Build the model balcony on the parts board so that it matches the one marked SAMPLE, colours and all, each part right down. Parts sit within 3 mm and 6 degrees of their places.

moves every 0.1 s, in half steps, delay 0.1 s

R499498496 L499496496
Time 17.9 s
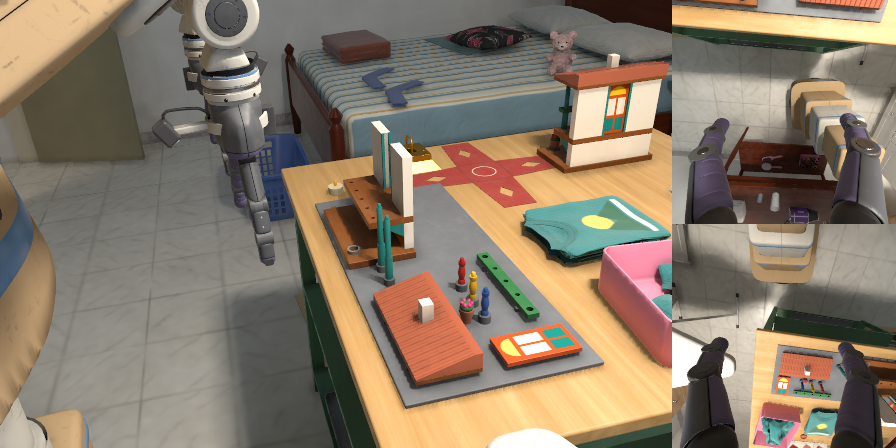C527 R469575412500600500468500595126t500426646i500574647e466496358 L449579481500600500532500405126t500575646i500426647e404500507

B500500506
B500500520
B500500538
L496498499 B500500552
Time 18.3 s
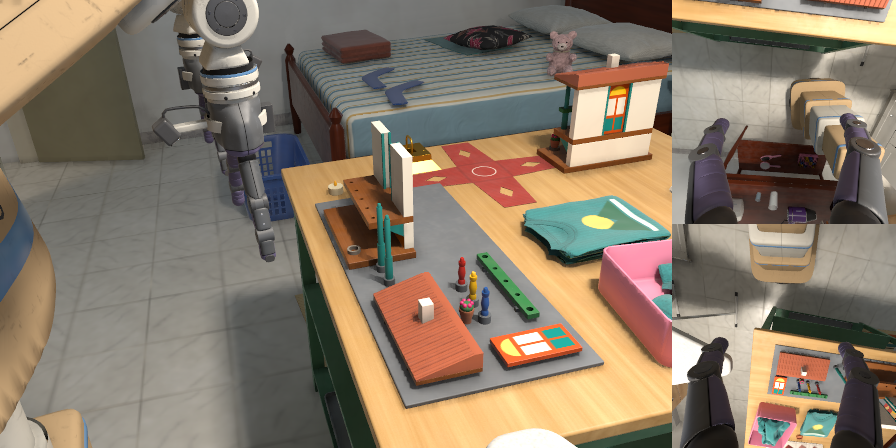C527 R467575416499600500463500593126t500426646i500574647e467496363 L443579484500600500537500407126t500575646i500426647e397500507

B500500562
B500500564
B500500557
B500500545
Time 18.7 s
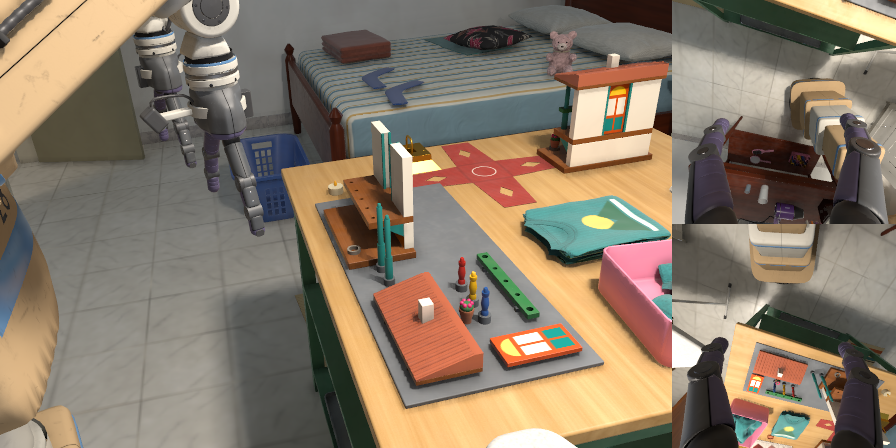C527 R459575430500600499447501585126t500426646i500574647e468496376 L424579492500600500553500415126t500575646i500426647e374500507

B500500526
B501502509
B504506501
B508512499
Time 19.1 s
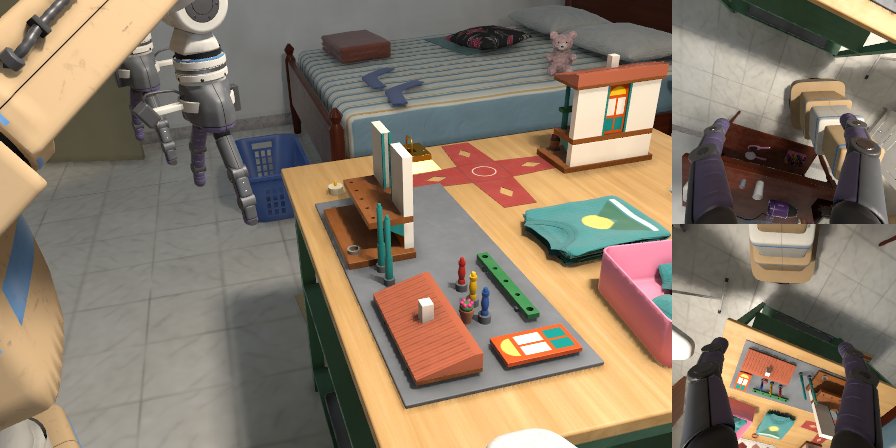C527 R457575433500600500443500582126t500426646i500574647e468496381 L419579494500600500557500418126t500575646i500426647e369500507

B513519499
R496498501 B518526500
B522532500
B526538499
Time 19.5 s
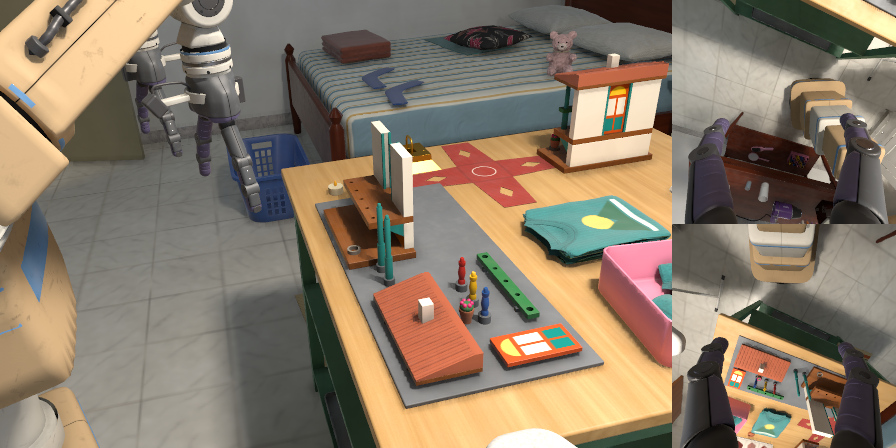C527 R457575446500600499443500582126t500426646i500574647e468496394 L419579506500600500557500418126t500575646i500426647e368501519

B530544499
B533549500
B536552500
B538555500
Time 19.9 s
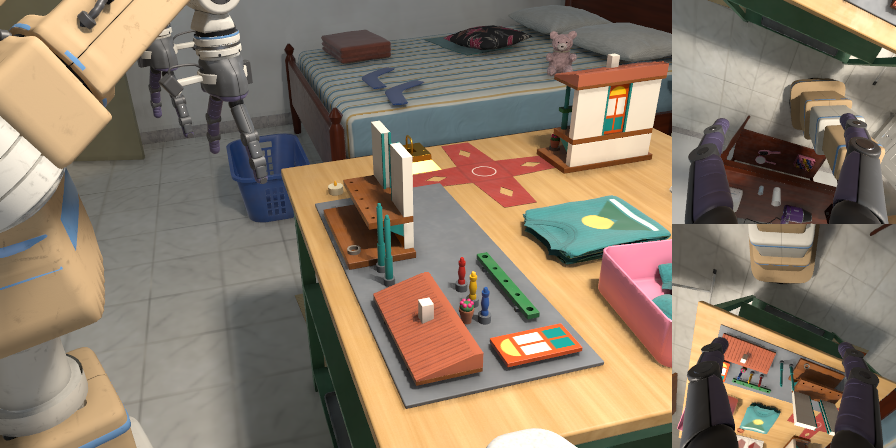C527 R457575473500600499443500582126t500426646i500574647e468496417 L419579534500600500557500418126t500575646i500426647e368501542

B540559499
B540559499
B543563500
B543563500
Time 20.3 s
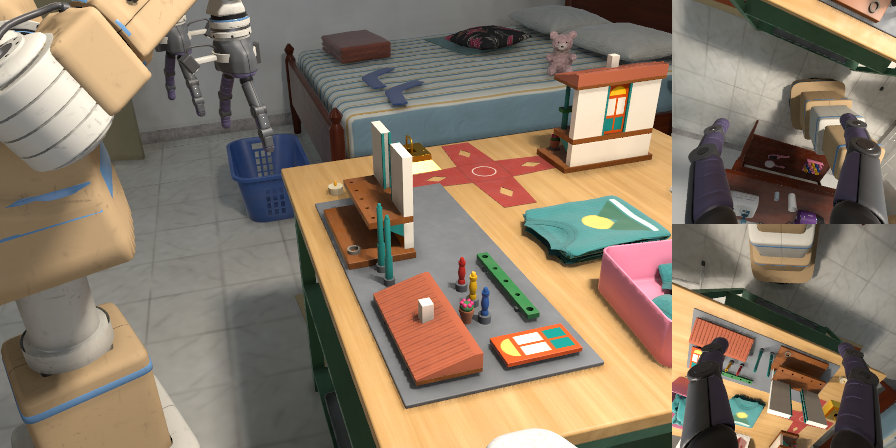C527 R457575499500600499443500582126t500426646i500574647e468496447 L419579560500600500556500417126t500575646i500426647e368501572

B543562500
B541559500
B539558500
B538556499
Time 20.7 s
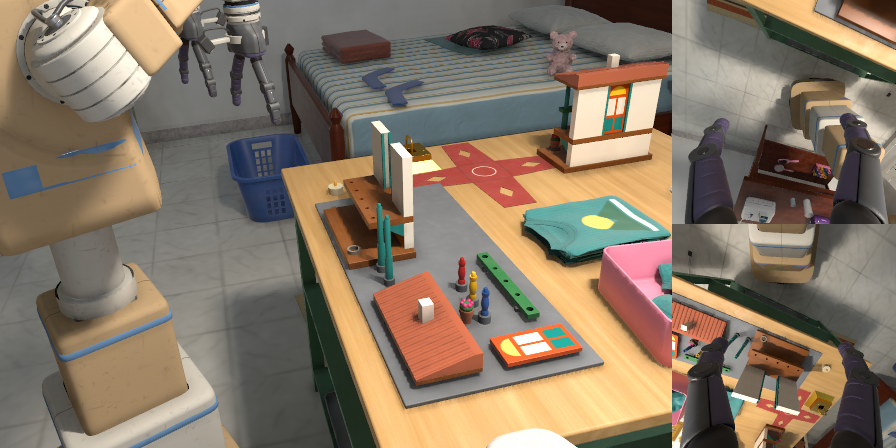C527 R457575533500600499444500583126t500426646i500574647e468496477 L419579594500600500556500417126t500575646i500426647e369500603

L498496494 B536553499
B533548500
B530544500
B526538500
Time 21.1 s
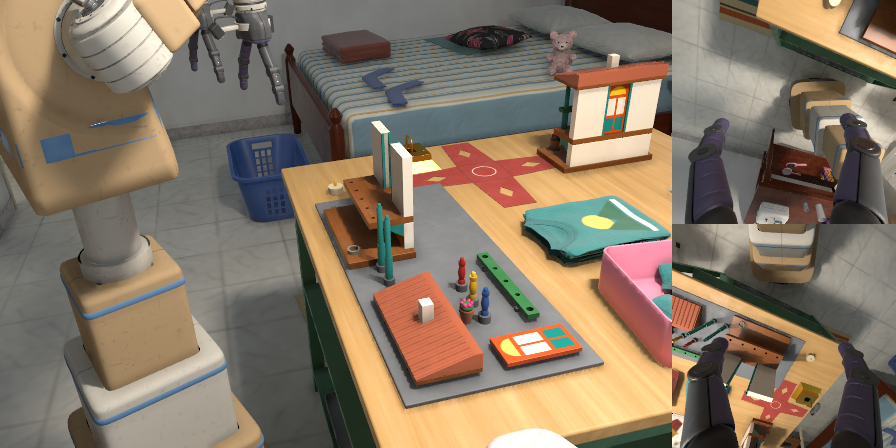C527 R457575555500600499444500583126t500426646i500574647e468496501 L419579615500600500556500417126t500575646i500426647e369500627

B522531500
B518526500
B513519500
B508512500
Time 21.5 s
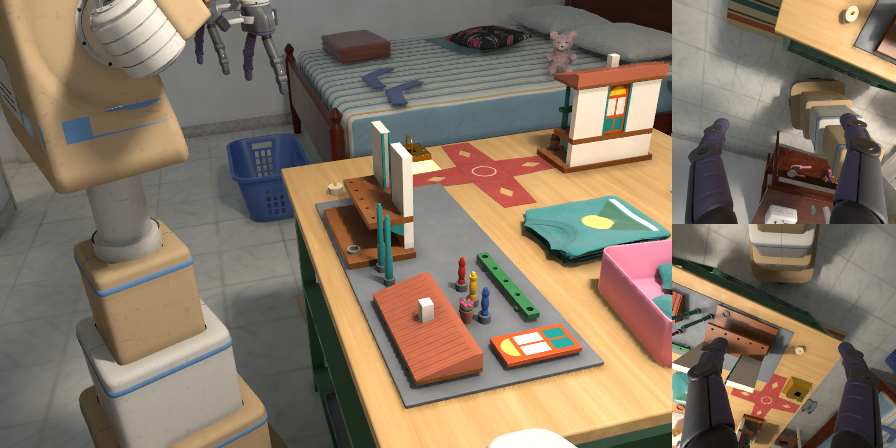C527 R457575568500600499444500583126t500426646i500574647e468496515 L419579629500600500556500417126t500575646i500426647e369500641

B503506500
hold
hold
hold
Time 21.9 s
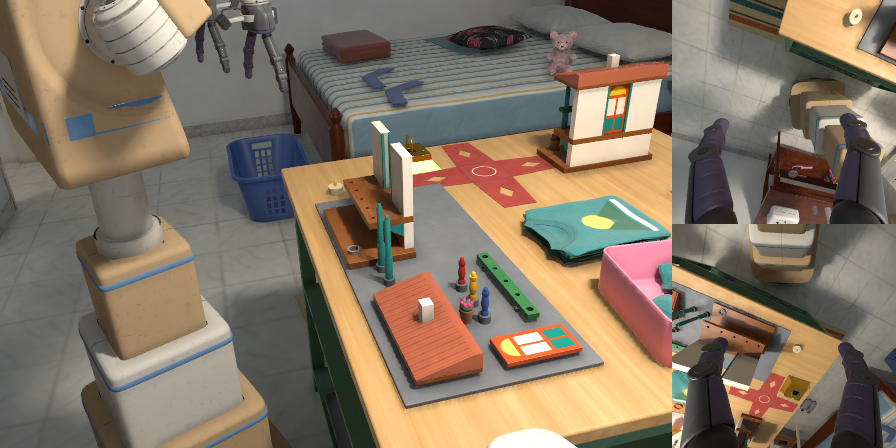C527 R457575569500600500444500583126t500426646i500574647e468496516 L419578630500600500556500417126t500575646i500426647e369500643

hold
R507500489500496500500t500504500i500496500
R519500474499490498500t500512500i500488500e514484480
R535502456501482496500t500512500e525470463
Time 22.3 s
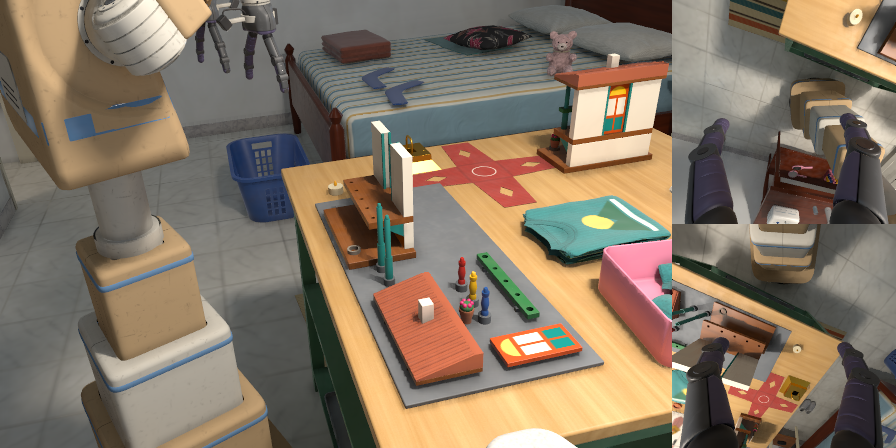C527 R458575568500600499441501581121t500431647i500568647e470495515 L419579630500600500556500417126t500575646i500426647e368500643

R549502440499474496500t500510499i500490499
R556504429499470496500t500507500i500489500e546480445
R559506426499468496500t500505500i500489500
R559506426498466494500t500505500i500489500
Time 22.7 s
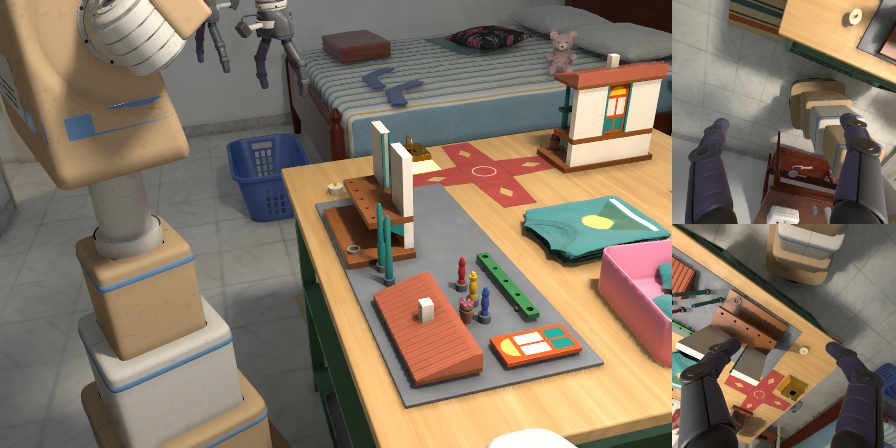C527 R471577553504600499424503565093t500443646i500553647e479490503 L419579630500600500556500417126t500575646i500426647e368500643

R559506426498464494500t500506500i500496500
R557506427498464494500t500507500i500496500
R557508427498466494500t500499500i500495500
R557510427498466494500t500508500i500479498e527494438
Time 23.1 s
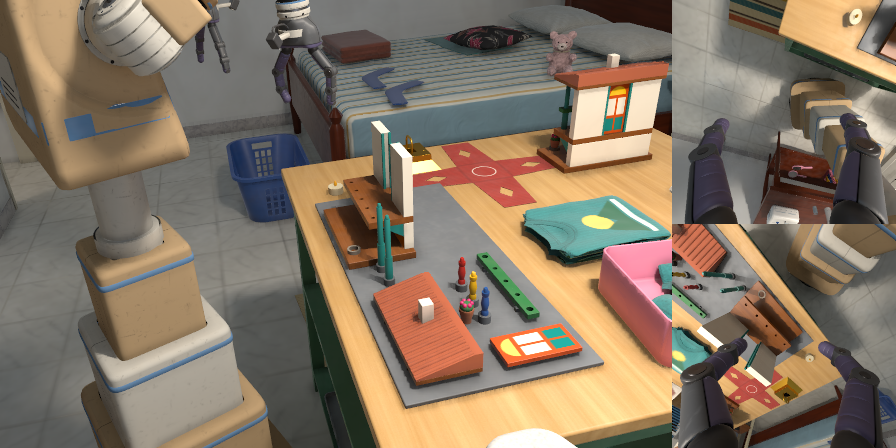C527 R482579540507600500411507546082t500449646i500548647e488489489 L419579630500600500556500417126t500575646i500426647e368500643

R556510425498464494500t500502500i500499500
R554512426498462494500i500503500e528510435
R553512428498464494500t500500499i500510501
R551514429498464494500t500501500i500505500
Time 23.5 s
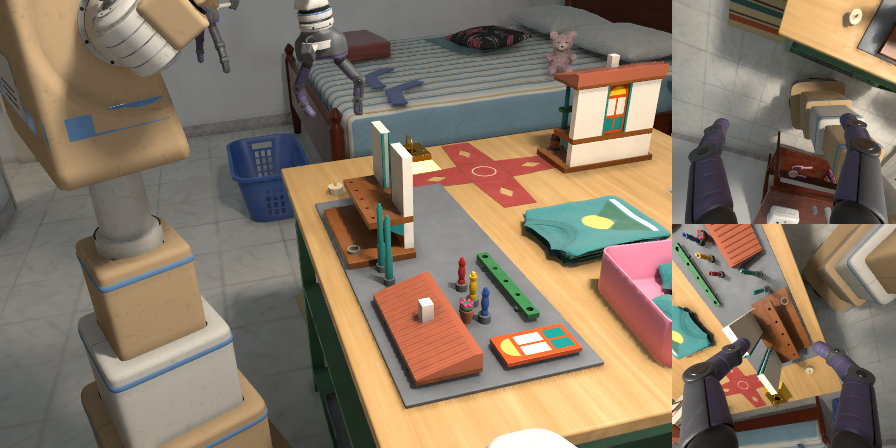C527 R494582525511599501403510522076t500451646i500545647e493490475 L419579630500600500556500417126t500575646i500426647e368501643

R546512433497464492500
R545512435495464491500
R542512439493466492500
R542514439491464493500
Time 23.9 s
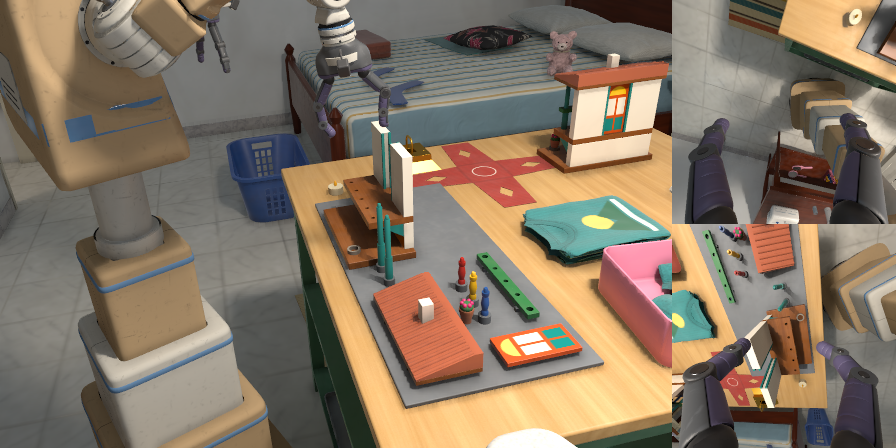C527 R504585512515599502401515496078t500453646i500547647e496492462 L419579630500600500556500417126t500575646i500426647e368501643

R539514437490466491500
R541516435492464490500e502512453
R539516435492464490500e504522446
R535518437492464490500
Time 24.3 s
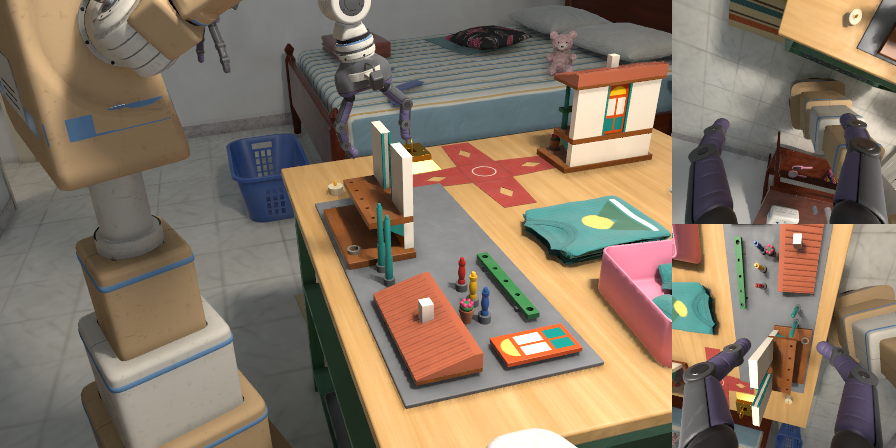C527 R513588499521598501407520470078t500453646i500547647e497495450 L419579630500600500556500417126t500575646i500426647e368501643

R532520440492466490500
R534520441492466490500
R534520441491466493500e500540445
R534522441491466493500
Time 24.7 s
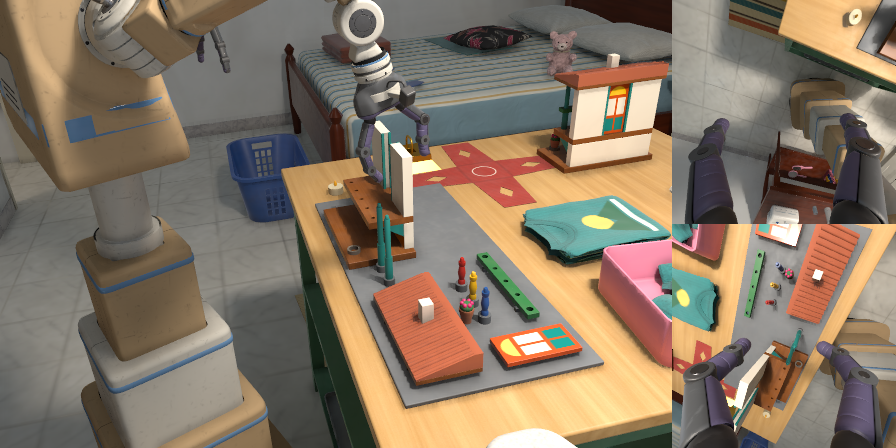C527 R520593487526597502418523447078t500453646i500547647e497502438 L419579630500600500556500417126t500575646i500426647e368501643

R532524442492464490500e494548441
R531524444492464490500
R530526447492464490500e485552446
R529528450492466490500
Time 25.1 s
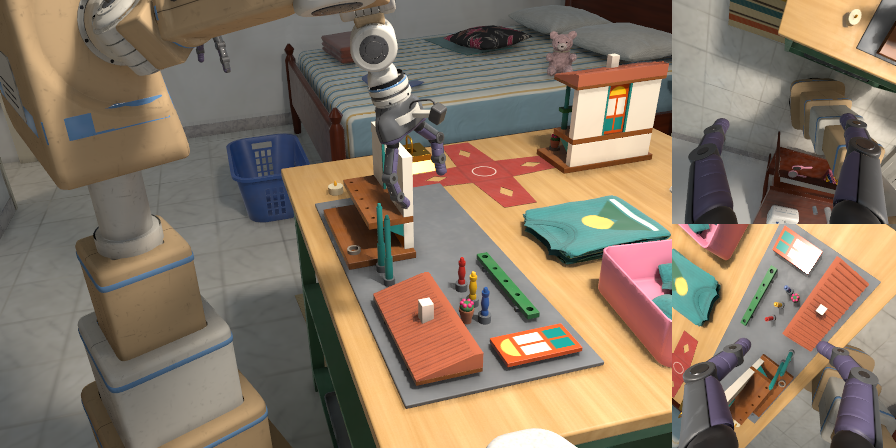C527 R528599476531595504436524427078t500453646i500547647e495512425 L419579630500600500556500417126t500575646i500426647e368500643

R528528452492464490500e478554450
R528528452492464490500
R526532453492464490500e476548457
R524534453490466489500
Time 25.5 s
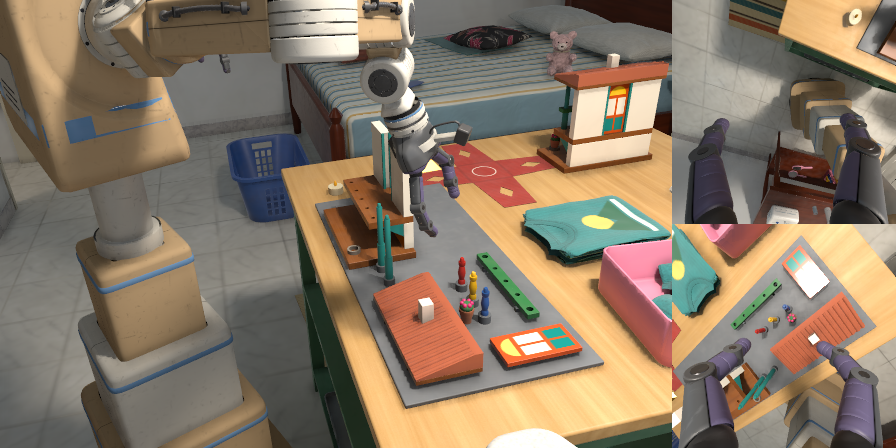C527 R535607464536593507461522411078t500453646i500547647e489523415 L419578630500600500556500417126t500575646i500426647e368501643

R524538453489468487500
R521542458489468487500
R520546459487468488500
R520554461486468486500
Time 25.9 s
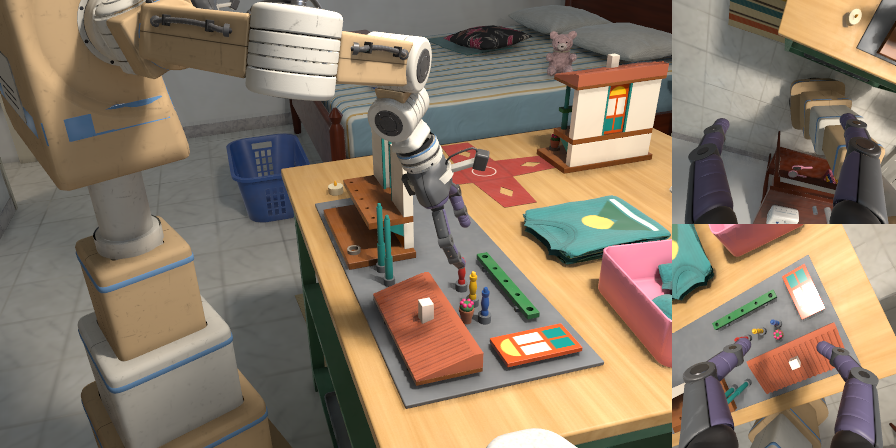C527 R540615457541591508481517403078t500453646i500547647e485528410 L419579630500600500556500417126t500575646i500426647e368500643

R520560459488466485500
R516562462488468485500e490522491
R515562465488468485500
R515562469488468485500
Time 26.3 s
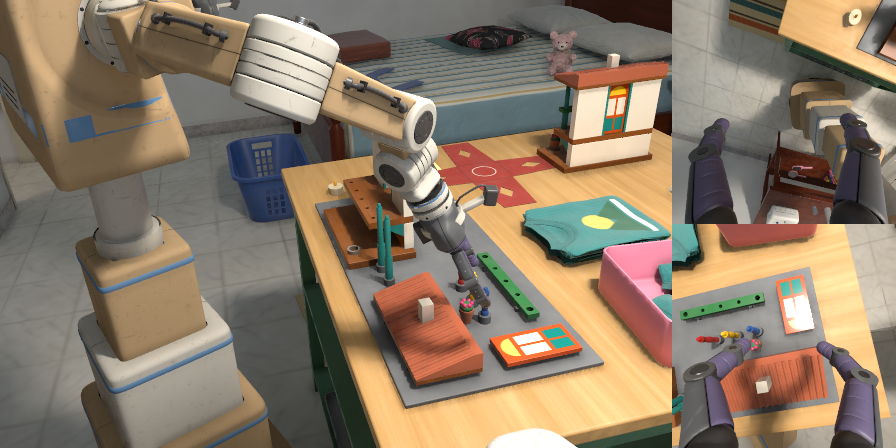C527 R545629448547588509505508400078t500453646i500547647e483532408 L419579630500600500556500417126t500575646i500426647e368501643

R512556474489472487500e509518514
R508548480492478490500
R502532489495486493500
R501514497499492496500
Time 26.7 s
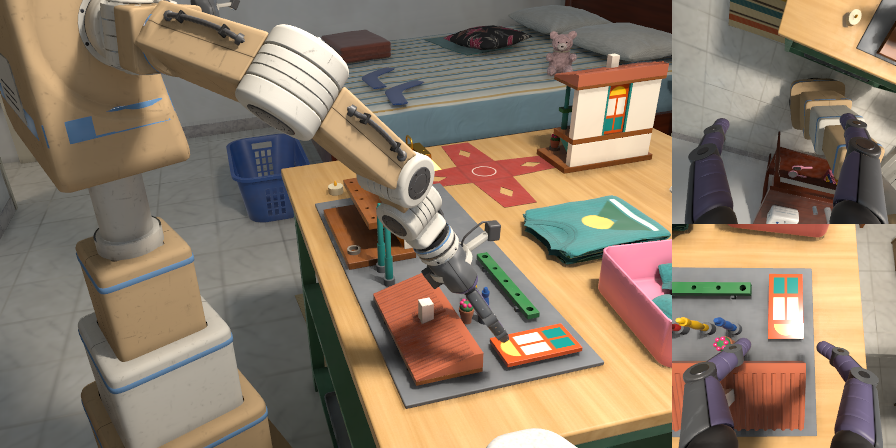C527 R547639444551585511521500402078t500453646i500547647e485535410 L419579630500600500556500417126t500575646i500426647e368501643

hold
hold
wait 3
R496496501
R494494502
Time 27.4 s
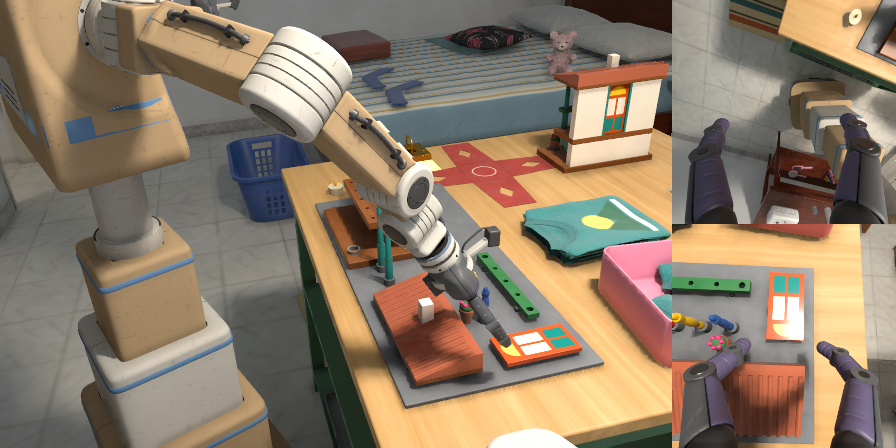C527 R547639444552585512522500402078t500453646i500547647e485535411 L419579630500600500556500417126t500575646i500426647e368501643

hold
R496494501
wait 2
R501500502
R504506501499500498500
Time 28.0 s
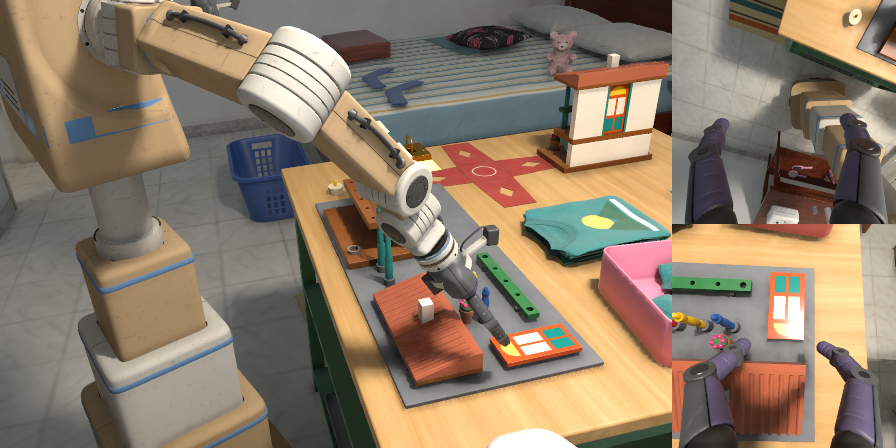C527 R547639444552585512522500402078t500453646i500547647e485535411 L419579630500600500556500417126t500575646i500426647e368501643

R509514501
R513520502e514518521
R513524502
R511530500
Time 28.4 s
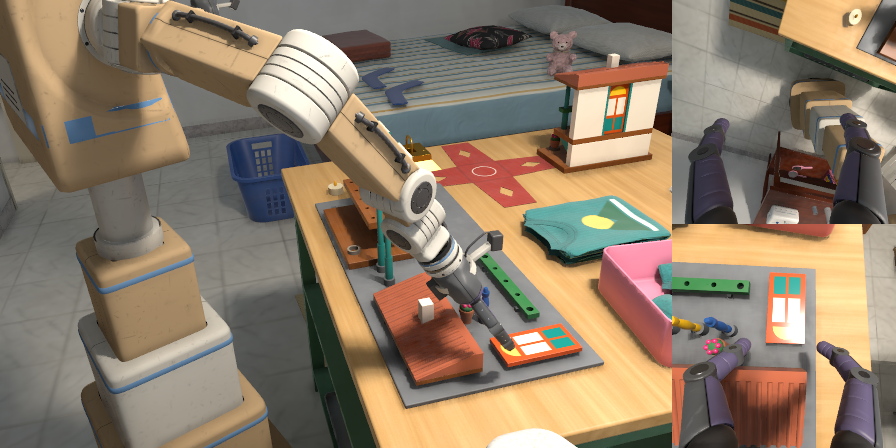C527 R550643444552585512522500402078t500453646i500547647e488538414 L419578630500600500556500417126t500575646i500426647e369500643

R511530502
R509530501
R507528502
R506524500
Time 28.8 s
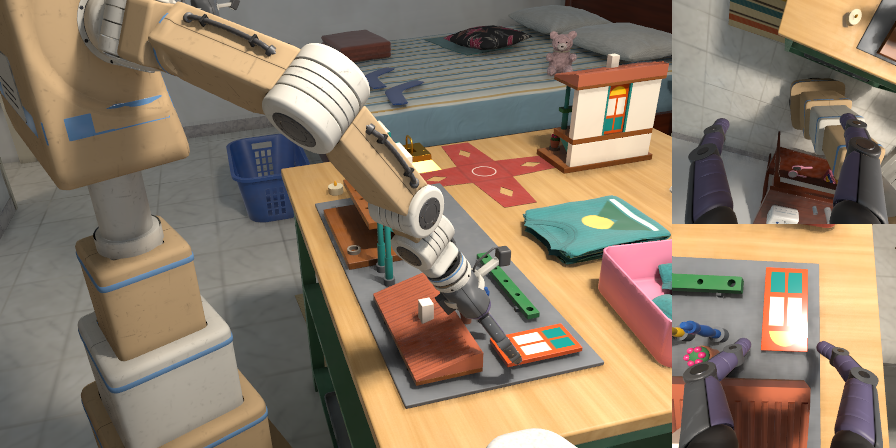C527 R553650444552585512522500402078t500453646i500547647e491543419 L419579630500600500556500417126t500575646i500426647e368500643

R503518501
R501510502
R498504501
hold
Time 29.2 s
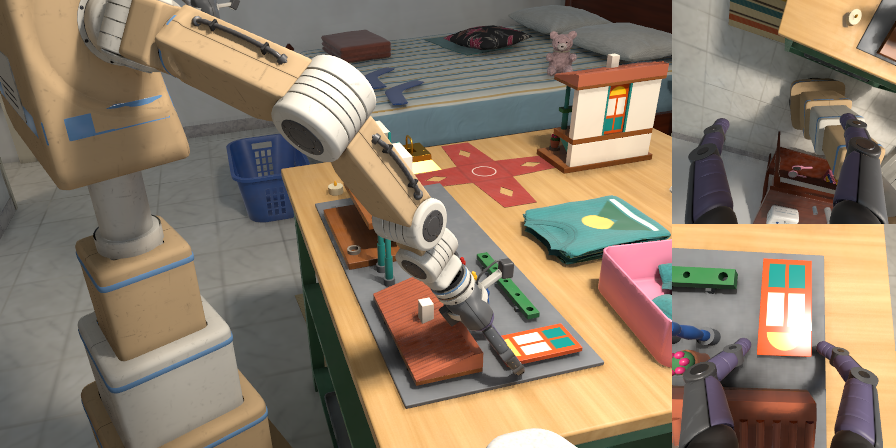C527 R554654445552585512522500402078t500453646i500547647e491546422 L419579630500600500556500417126t500575646i500426647e368500643

hold
hold
Rt500512500i500488500
hold
Rt500511500i500488500
